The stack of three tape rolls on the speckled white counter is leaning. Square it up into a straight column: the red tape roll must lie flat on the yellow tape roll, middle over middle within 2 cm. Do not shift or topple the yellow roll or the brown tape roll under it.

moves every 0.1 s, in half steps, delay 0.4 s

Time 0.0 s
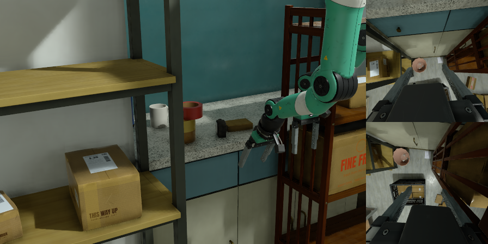C518 R605649602500600500589500545080e639544576 L553648576478588543589500545080e590563502

hold
B502505499
B506517498
B512532496
B516545494
B519551493
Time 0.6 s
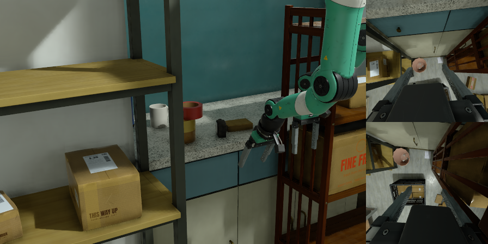C518 R605649602500600500589500545080e639544576 L553648576478588543589500545080e590563502

B518549493
B514539495
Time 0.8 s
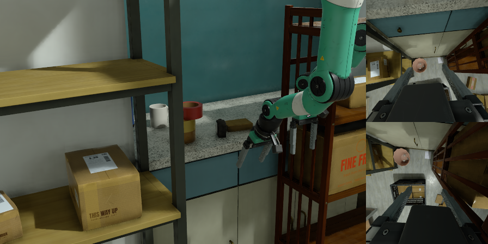C518 R601649601500600500589500545080e637544576 L549648576479588543589500545080e588563502

B508524497
B506509498
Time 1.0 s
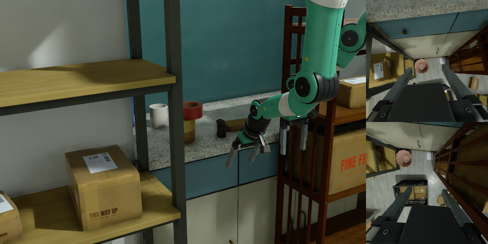C518 R592649601500600500590500544080e629544575 L540648576479588543590500544080e579563501

B513504497
B526508494
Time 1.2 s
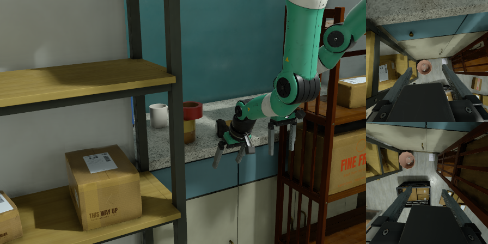C518 R581649600500600500590500543080e618544574 L529648575479588543590500543080e567563501

B541515491
B552519488
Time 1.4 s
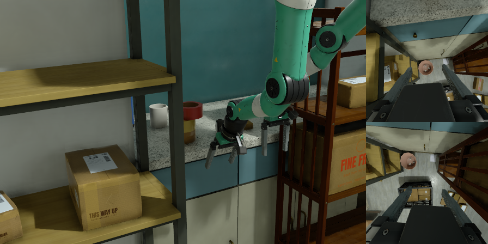C518 R577649599500600500590500543080e612544573 L525648575479588543590500543080e561563500

B558521486
B558521486
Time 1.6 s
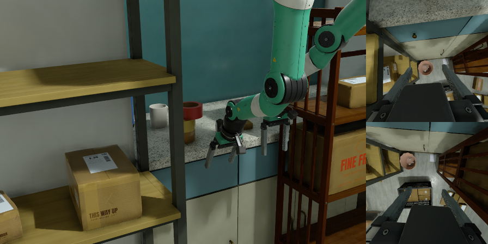C518 R577649601500600500591500542080e611544574 L524648577480588543591500542080e560563502

B553519488
B543516490
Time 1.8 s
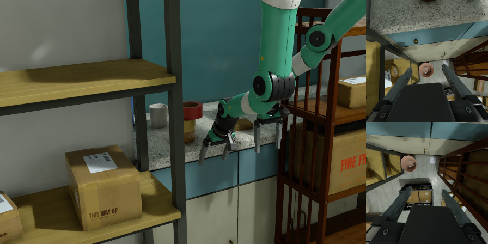C518 R571649608500600500591500541080e606544579 L518648585480588544591500541080e554563508

B529511493
B513505497
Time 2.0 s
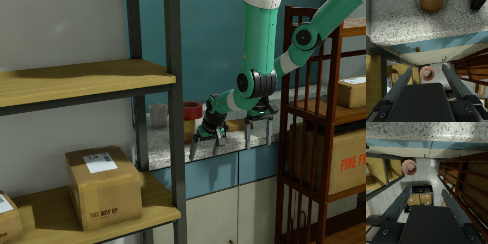C518 R562649621500600500592500539080e595544593 L508648599481588544592500539080e540563522

hold
hold
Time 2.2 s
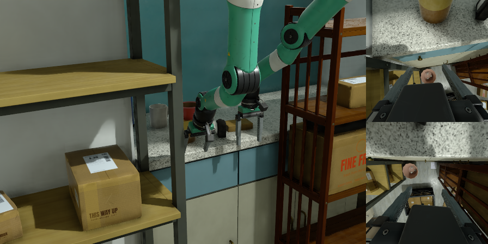C518 R557649627500600500593500538080e591544597 L503648606482588545593500538080e536563527

hold
hold
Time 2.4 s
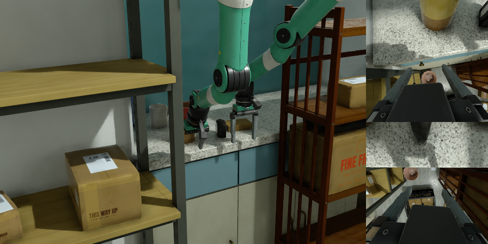C518 R554649632500600500593500537080e587544602 L500648611482588545593500537080e531563533

hold
L496474514513498505493
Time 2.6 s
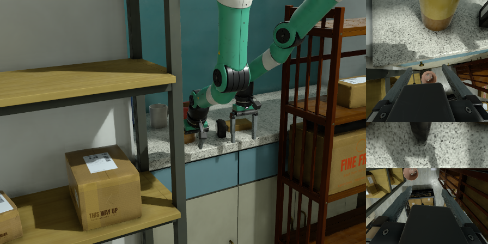C518 R554649631500600500593500537080e586544603 L500648610482588544593500537080e531563533

L492446533524498510486
L489416549526496511500
L486402562520496510489
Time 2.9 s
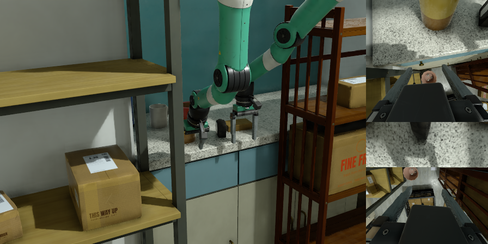C518 R554649631500600500593500537080e586544602 L500648610482588545593500537080e531563533

L486394571515496507500
L486392578512496507493
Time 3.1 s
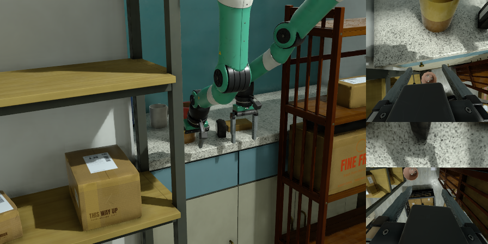C518 R554649631500600500593500537080e586544602 L500646611481586548593500537077e531563533

L486396582511496504500
L486404585511496504500
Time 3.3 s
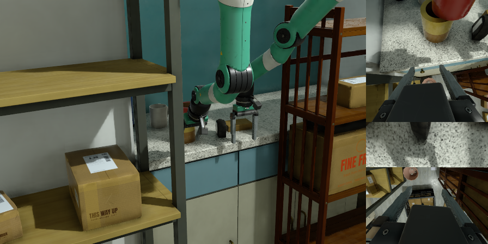C518 R554649631500600500593500537080e586544603 L499638616477581554592500539060e532563530

L486418585514498504500
L488430586514498504500
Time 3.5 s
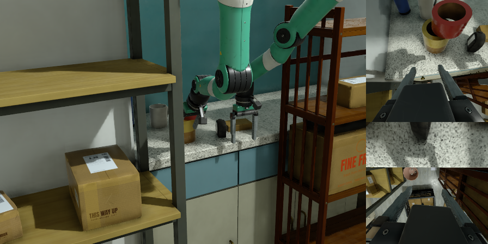C518 R554649631500600500593500537080e586544603 L498628622475578557592501540053e532563531

L488450586511498502500
L489468584506496501503
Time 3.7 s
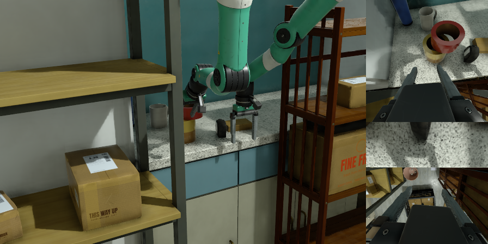C518 R554649631500600500593500537080e586544603 L496619630473576559591501541052e531563534

L490488578502496501500
L491500569499494502500
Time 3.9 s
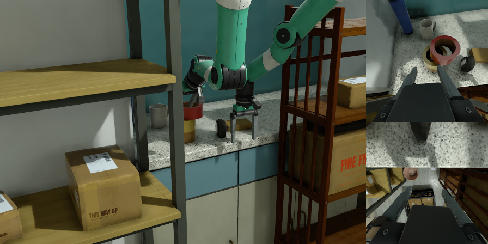C518 R554649631500600500593500537080e586544603 L495612637471573562591500542052e529563539

L494504545497496501495
L498502522
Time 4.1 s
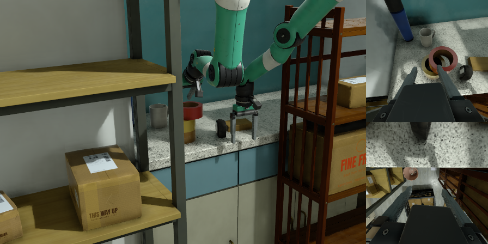C518 R554649631500600500593500537080e586544602 L494607645470571564591499542052e528562545

hold
hold
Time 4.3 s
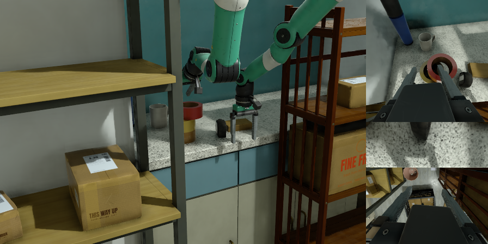C518 R554649631500600500593500537080e586544602 L493606652469570564590500544055e527561552

hold
hold
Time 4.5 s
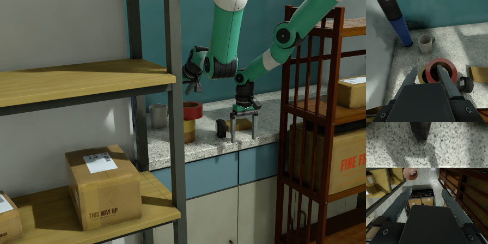C518 R554649631500600500593500537080e586544602 L493607656468571563589500545050e526559558

hold
L496520502495500497500
L495540504488500493500
L494554506483500490500
L497556505480500490500
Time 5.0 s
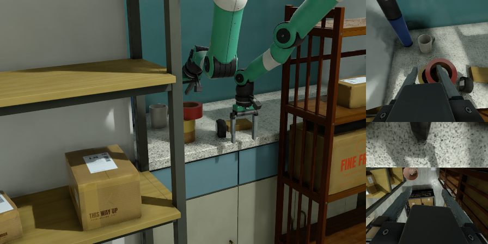C518 R554649631500600500593500537080e586544603 L493607656468571563589500545050e526558558

L499562506480500490500
L499566506478500489500
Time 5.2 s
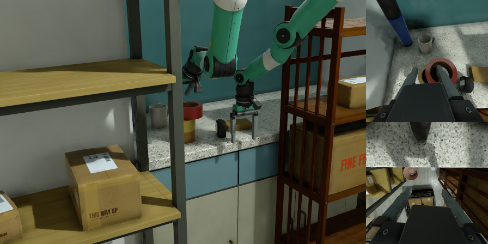C518 R554649631500600500593500537080e586544603 L492609657469572562589500545050e525558559

L497556505483500490500
L498540503485500493500
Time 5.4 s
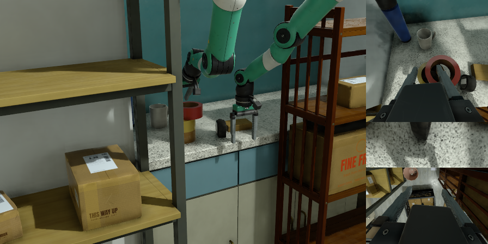C518 R554649631500600500593500537080e586544603 L492614657471576558589500545050e524557562

L500522500
hold
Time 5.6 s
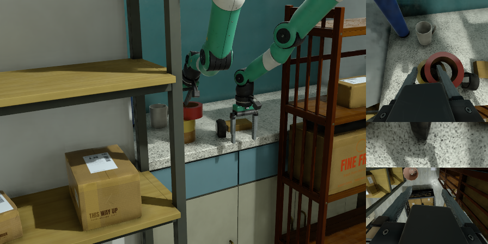C518 R554649631500600500593500537080e586544602 L492619658473581553589500545050e523555567

hold
L500500500500500500460
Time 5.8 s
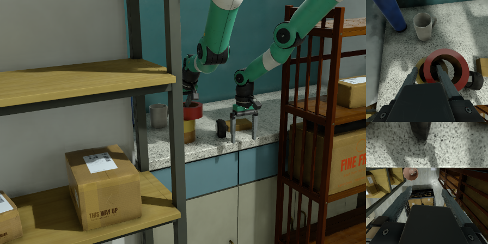C518 R554649631500600500593500537080e586544602 L491624658476584548589500545050e521551573

L500500500500500500460
L500500500500500500460
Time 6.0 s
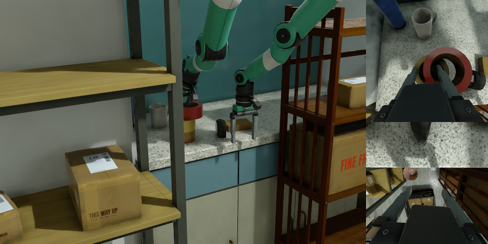C518 R554649631500600500593500537080e586544602 L491626658477586546589500545050e520549576

L500498500500500500461
hold
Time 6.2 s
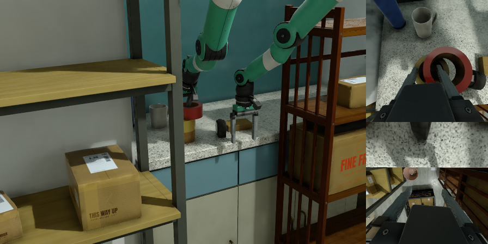C518 R554649631500600500593500537080e586544603 L491626658477586546589500545050e520549576

L500500500
hold
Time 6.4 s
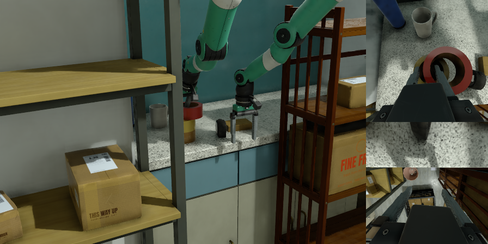C518 R554649631500600500593500537080e586544603 L491626658477586546589500545032e520549576

L499492502
L500484500
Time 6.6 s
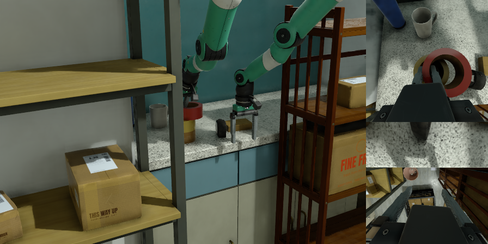C518 R554649631500600500593500537080e586544603 L491626658476586546589500545020e520549576

L500484500
hold
L500498500
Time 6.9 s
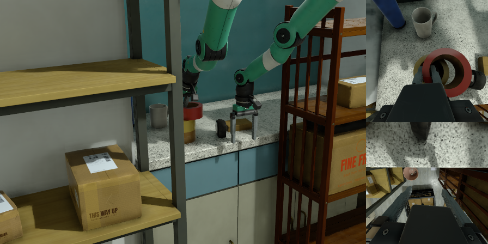C518 R554649631500600500593500537080e586544603 L491626658477586546589500545020e520549576

L500498500501500498500
hold
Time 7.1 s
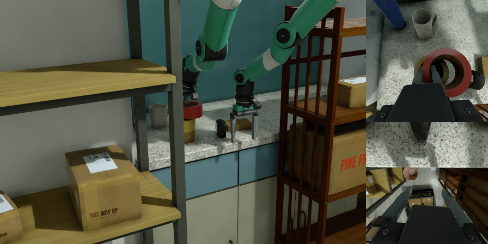C518 R554649631500600500593500537080e586544603 L491625658476586546589500545019e520549575

hold
L486500496
L472500492
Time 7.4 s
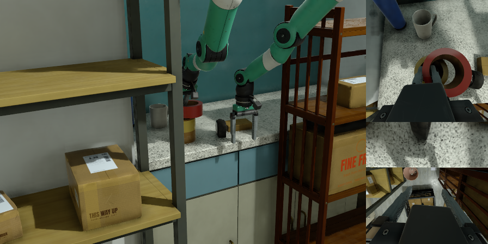C518 R554649631500600500593500537080e586544603 L491624658476586546589500545019e520549575

L462502489
L463504487
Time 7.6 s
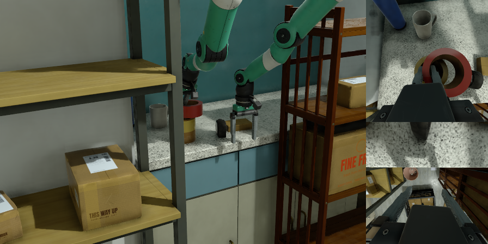C518 R554649631500600500593500537080e586544603 L491624658477586546589500545019e520550575

L475510492
L484514495
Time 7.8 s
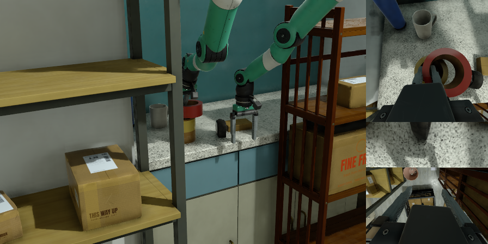C518 R554649631500600500593500537080e586544603 L491624658477586546589500545019e520550574

hold
L498504499
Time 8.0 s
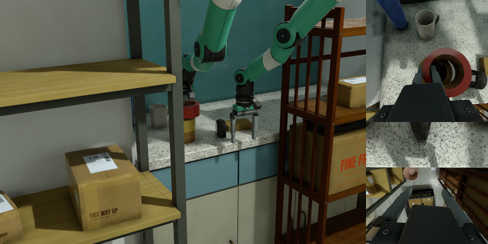C518 R554649631500600500593500537080e586544603 L488624657477586546589500545019e518550574

hold
hold
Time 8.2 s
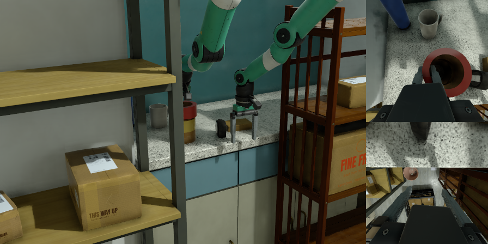C518 R554649631500600500593500537080e586544603 L485625656477586546589500545019e517549574

L500500500500500500530
hold
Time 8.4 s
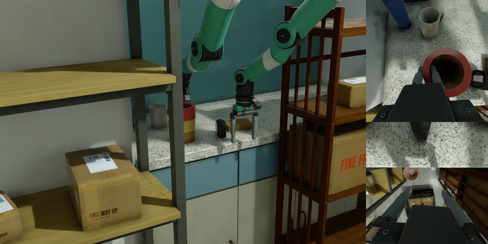C518 R554649631500600500593500537080e586544603 L484626656477586546589500545019e517549575

hold
hold
hold
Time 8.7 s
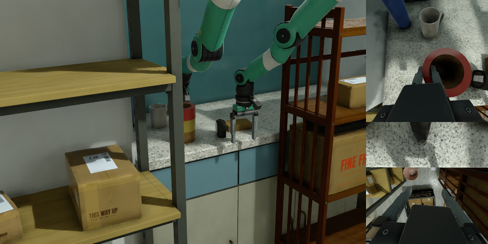C518 R554649631500600500593500537080e586544603 L484626656477586546589500545019e517549574

hold
L500492500503500502500
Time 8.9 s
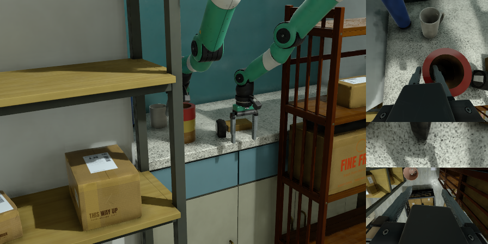C518 R554649631500600500593500537080e586544603 L484626656477586546589500545038e517549574

L501474498510500506500
L503450495518500509512
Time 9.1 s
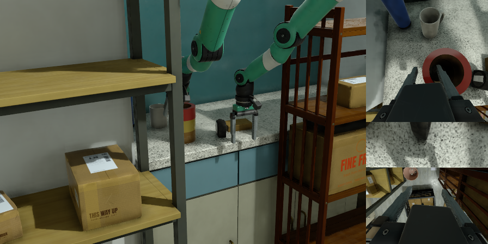C518 R554649631500600500593500537080e586544603 L484626656477586546589500545049e517549574

L505428491522500511500
L508414484523500512530
L513410475525500513500
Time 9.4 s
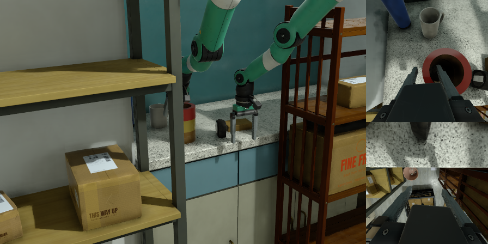C518 R554649631500600500593500537080e586544603 L484626656477585547589500545049e517549574

L516420465525500513500
L518438466523500512500
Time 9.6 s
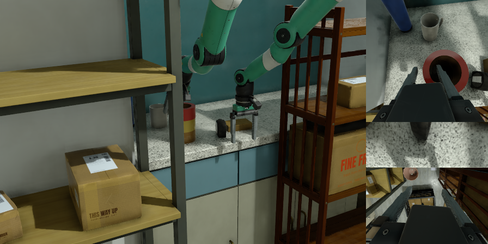C518 R554649631500600500593500537080e586544603 L484622655475582551589500545049e519552570

L514460473518500509500
L508480486
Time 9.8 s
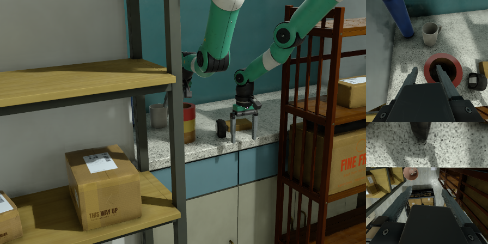C518 R554649631500600500593500537080e586544603 L485615654472578556589500545049e521556563

hold
L500498500
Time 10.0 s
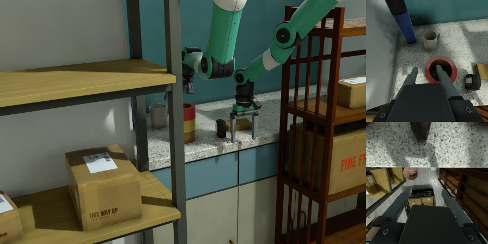C518 R554649631500600500593500537080e586544603 L486607651469572562589500545050e524559555

hold
hold
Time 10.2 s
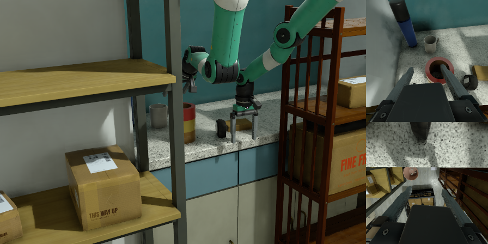C518 R554649631500600500593500537080e586544603 L488602648467567567589500545079e526561548

hold
hold
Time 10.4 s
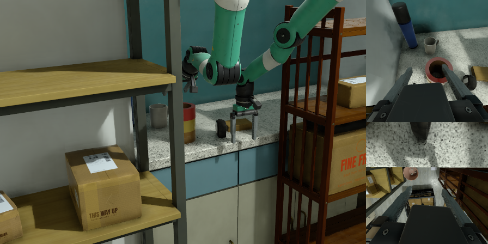C518 R554649631500600500593500537080e586544603 L488602648466566567589499545079e526561548

hold
hold
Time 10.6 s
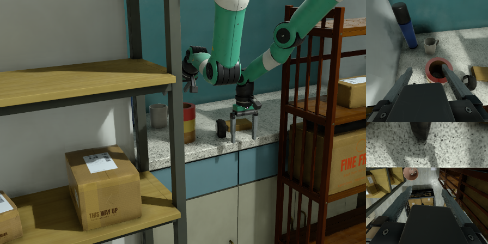C518 R554649631500600500593500537080e586544603 L488602648466566567589500545079e526561548

hold
hold
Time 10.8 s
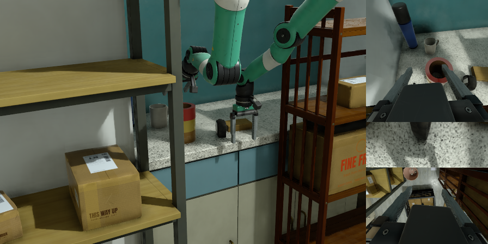C518 R554649631500600500593500537080e586544603 L488602648466566567589500545079e526561548

hold
hold
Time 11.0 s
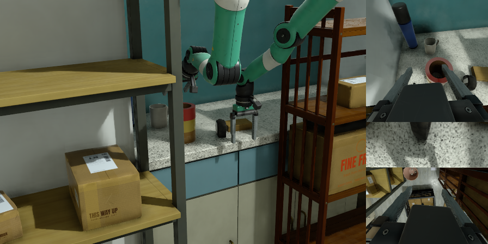C518 R554649631500600500593500537080e586544603 L488602648466566567589500545079e526561548

done
